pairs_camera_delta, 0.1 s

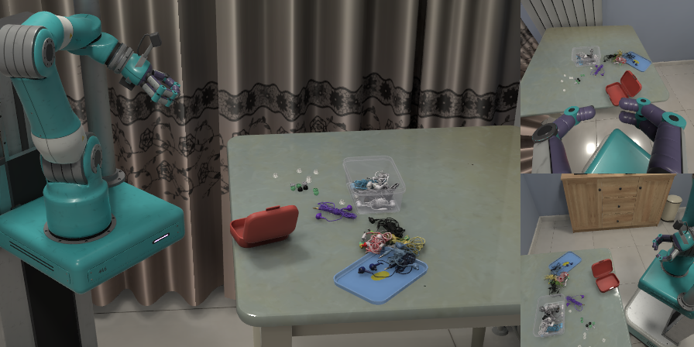R -168 -159 1782, 82 53 21, -3 41 -91, 27, tips 0 -21 108, 10 20 109, -10 20 109. Camera 1728, -1 -89 -46

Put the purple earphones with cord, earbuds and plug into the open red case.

position x=+36 y=+19 z=-9 rotation rx=-0.6 ry=+0.4 rz=+2.5 grip=-1 thumb thumb_x=+0 thumb_y=+0 thumb_z=+0 index index_x=+0 index_y=+0 index_z=+0 middle middle_x=+0 middle_y=+0 middle_z=+0
